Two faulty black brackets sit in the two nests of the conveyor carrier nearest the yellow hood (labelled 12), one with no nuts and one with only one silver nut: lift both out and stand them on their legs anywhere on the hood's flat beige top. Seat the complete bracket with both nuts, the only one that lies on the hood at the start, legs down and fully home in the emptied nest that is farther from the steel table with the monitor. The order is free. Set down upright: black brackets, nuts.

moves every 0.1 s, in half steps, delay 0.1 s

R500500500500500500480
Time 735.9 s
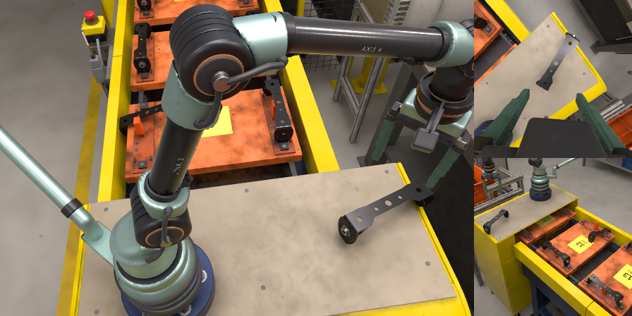C554 R561629337500600500579500439080

R488504508500494500500
R469512522500486500500
R448520538500476500500
R433526551500468500500
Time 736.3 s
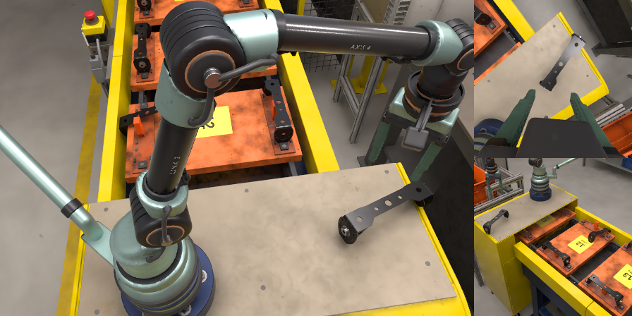C554 R555632341500600500585500447060

R426528558500464500500
R423530557500462500500
R420532557500462500500
R420532557498462501500
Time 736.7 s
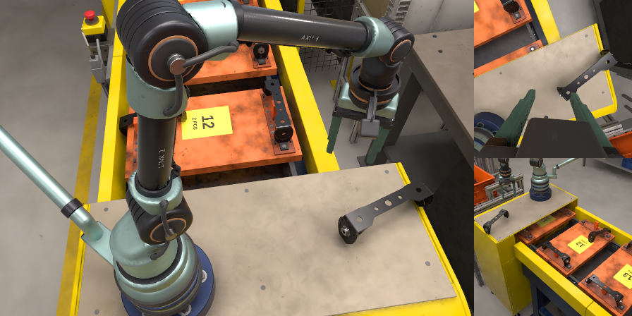C554 R539638353500600500596500472060

R423532557498462501500
R424532559500462500500
R423530560500462500500
R421528562500462500500
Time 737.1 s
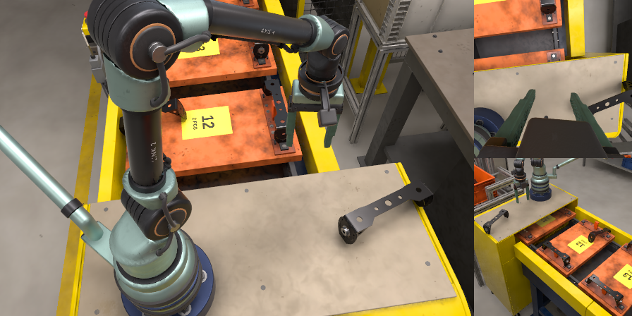C554 R523645365500600500600500499060

R421528562500462500500
R421530562500462500500
R420532560500462500500
R420532560500462500500
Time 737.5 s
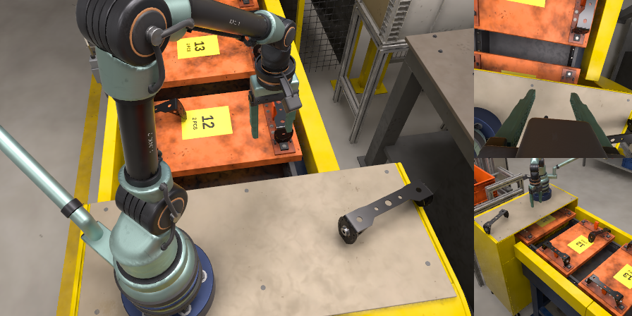C554 R506651378500600500596500527060

R423532560500462500500
R424530559500462500500
R423530557500462500500
R423530560500462500500
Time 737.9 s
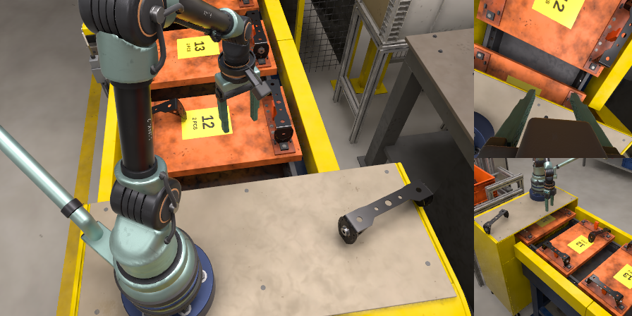C554 R489657390499600499585501552060

R422530563500462500500
R421532562502462499500
R423534560503462500500
R424532562502462499500
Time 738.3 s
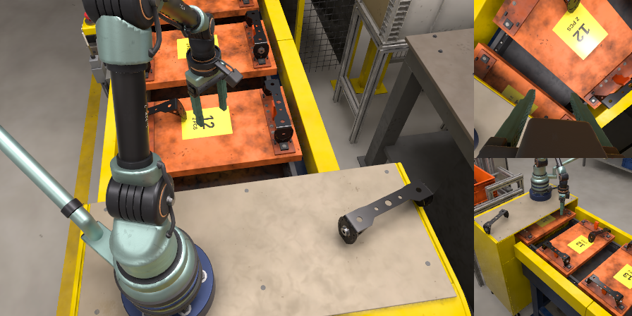C554 R473664402500600499567501574060

R422530563500462500500
R424528562500462500500
R423528560503462500500
R420530563503462500500
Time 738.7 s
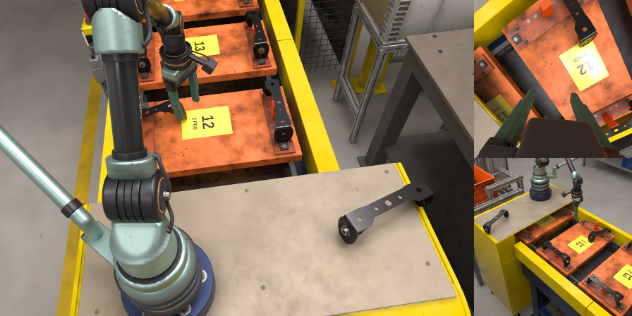C554 R456670415500600499544501590060

R418532564500462500500
R420534563500462500500
R423536560503462500500
R425538560503462500500
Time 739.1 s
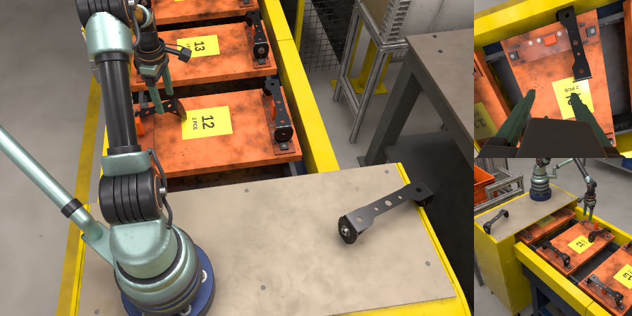C554 R439677428500600499518501598060

R424542559501464502500
R424546556500464500500
R439546546501472502500
R461544532503482500500
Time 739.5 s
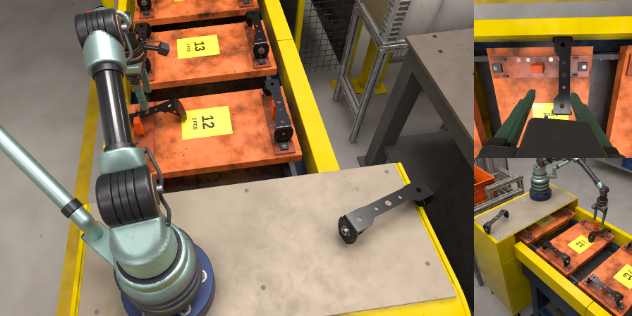C554 R424686438500600499493501600060

R483532517503492500500
hold
R500502503
R501500502500500500500
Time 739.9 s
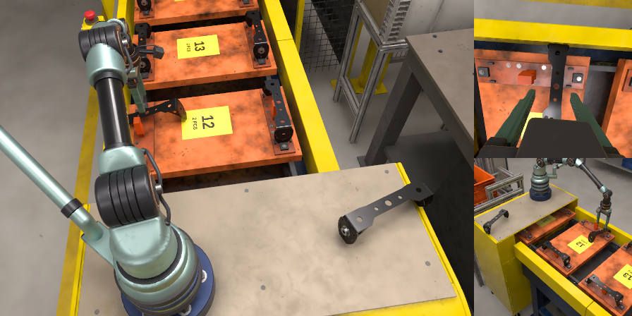C554 R422690441500600500490500599060

hold
hold
R501502502
R508516509
R515530514500498500500
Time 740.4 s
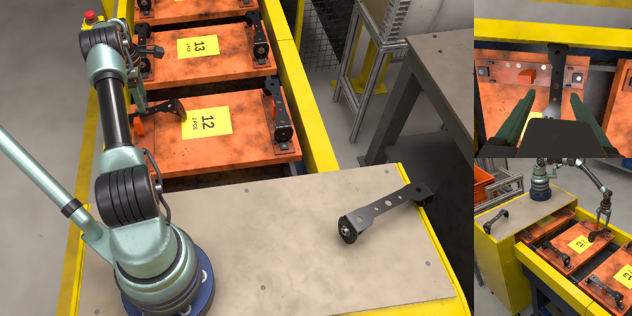C554 R423691441500600500489500599060

R512542511
R505548506
R501550504
R501546502
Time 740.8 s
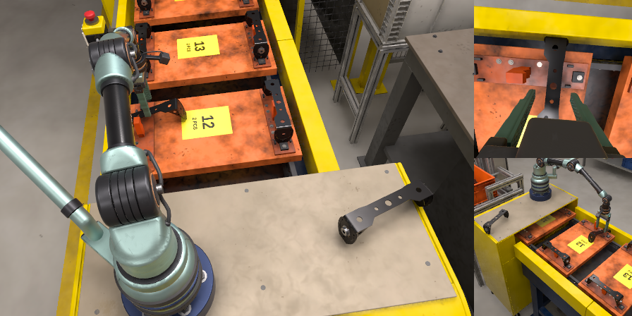C554 R425700443500600499489501599060

R501542502
R500536503
R498522501
hold
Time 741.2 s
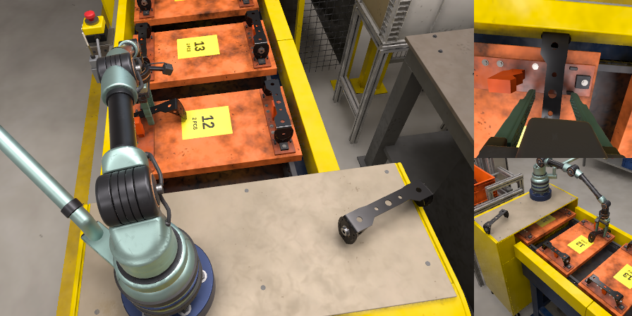C554 R425707443500600499489501599059

hold
R499508498500500500460
R500508497500500500460
R500508497499500498460
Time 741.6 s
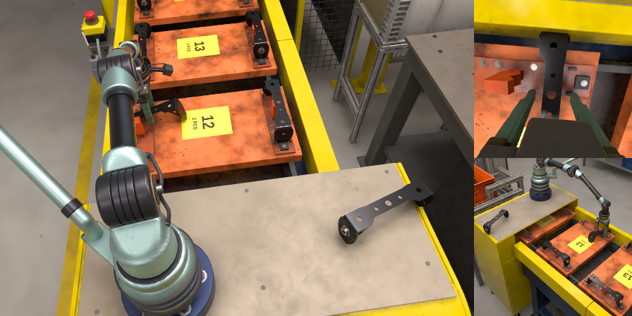C554 R425708444500600500489500599059

R500508494497500500460
R500508494497500500490
R500508494497500500490
R500508494499500498490
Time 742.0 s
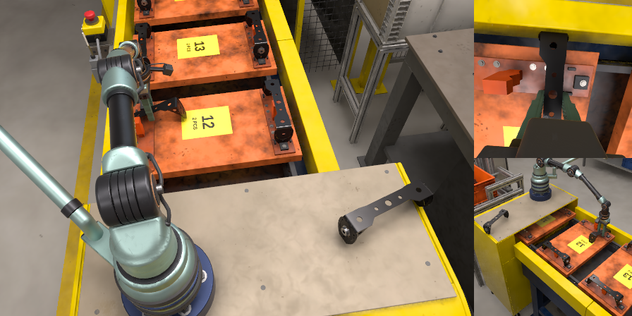C554 R425708444500600500488500599028

hold
hold
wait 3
R500482494
R500452494497502500500
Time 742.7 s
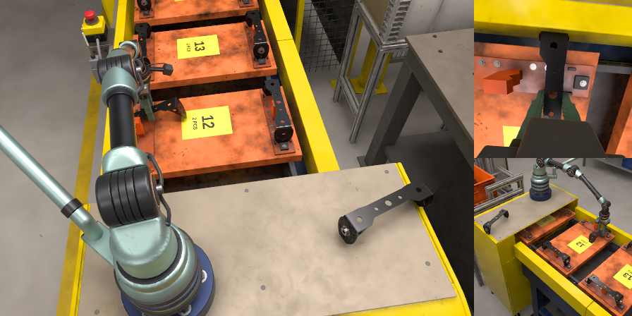C554 R425707444500600500488499599028

R502412499
R503388500500502500500
R506380498500504500500
R509382495500506500500
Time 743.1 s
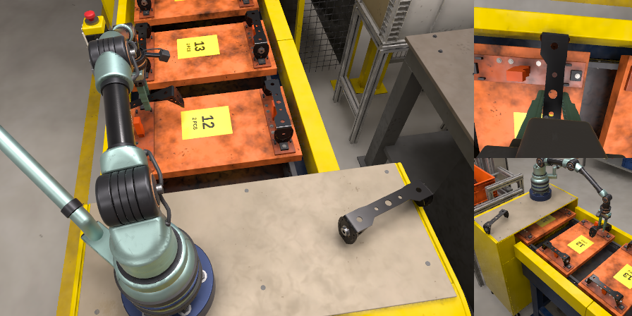C554 R425689443500600500489500599028

R513386491500508500500
R518388487500510500500
R527394482501518502500
R537400475503526500500
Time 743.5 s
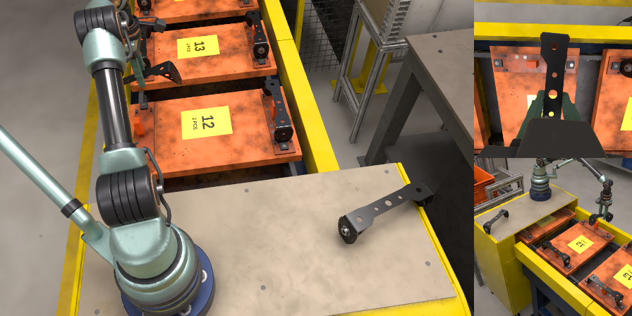C554 R428665441500600501496499600028

R554422458504540502500
R572446442504552502500
R582466433504560502500
R589472432505562503500
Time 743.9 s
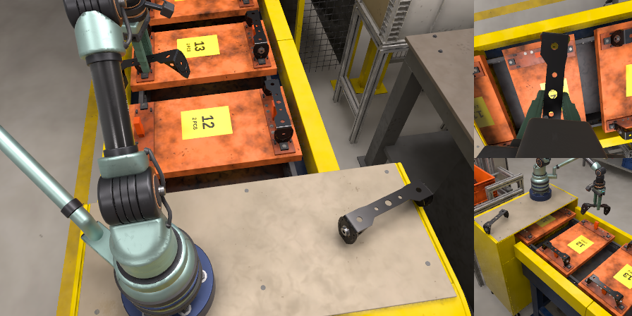C554 R441651431499600505528496596028

R588476430505562503500
R584476429504564505500
R584476429504564505500
R585474430505564503500
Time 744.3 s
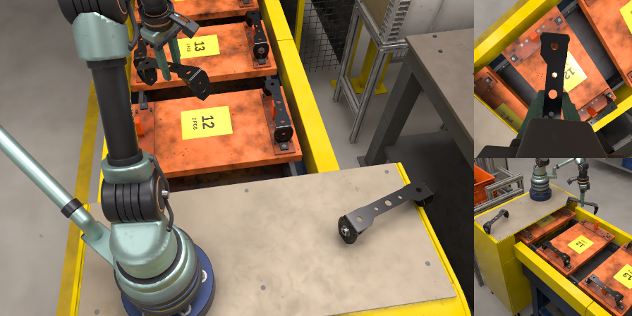C554 R458646417500600510568493573028

R588472430505562503500
R592472429505562503500
R592472429507564505500
R592474429508564503500
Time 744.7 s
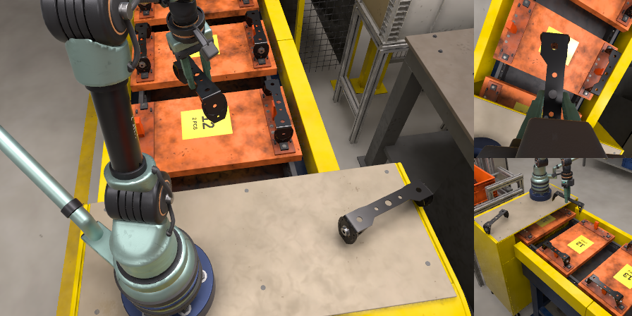C554 R476640402502599514593493535028

R594474431508564503500
R595472432505564503500
R594470431507562502500
R594472428508562501500
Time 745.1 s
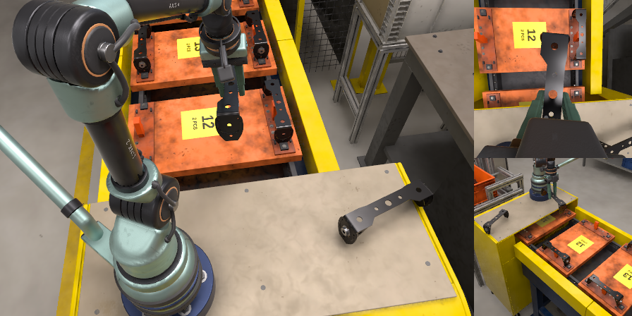C554 R495635388508598518599494489028

R595472427508564501500
R598472427508564501500
R597472425508562501500
R597474425508562501500
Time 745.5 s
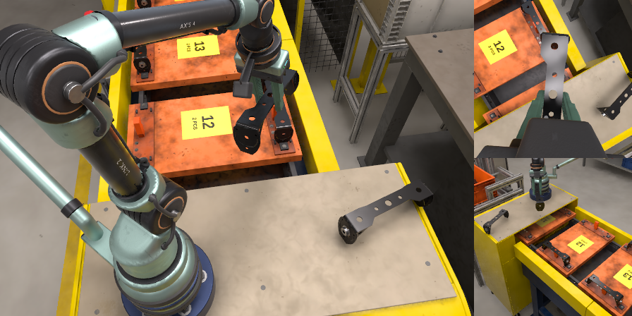C554 R513629373515597519584497446028

R597482425510562499500
R594498428510560499500
R576538441509548498500
R555580457506534498500
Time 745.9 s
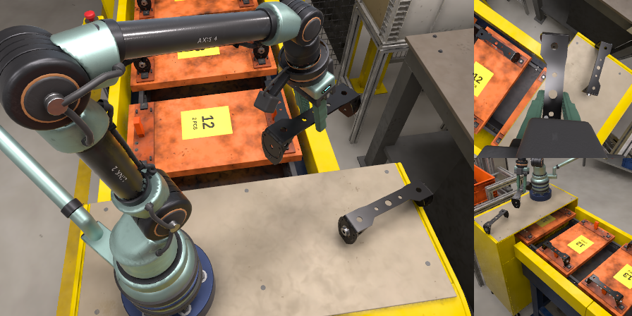C554 R532628359523596517553502415028

R534604472504520499500
R519610486502512499500
R512610492500506500500
R509606495500504500500
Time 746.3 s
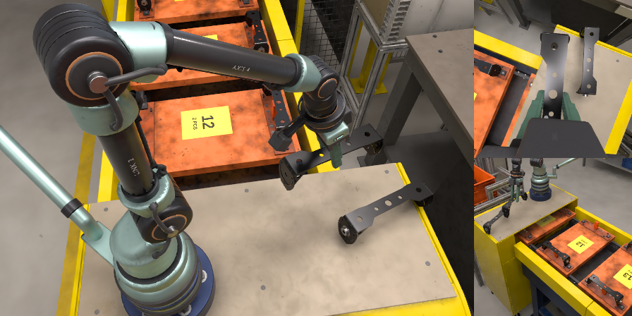C554 R538649354526595516541504409028

R506586498
R503562500
R500532500
hold
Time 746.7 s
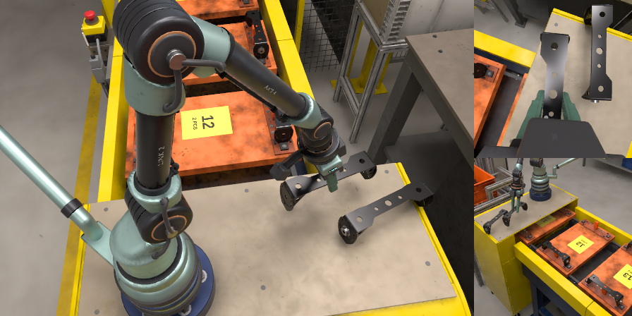C554 R539666354526595516539504408028

hold
hold
R501506502500494497500
R501512502499488496500
R500514500496486495500
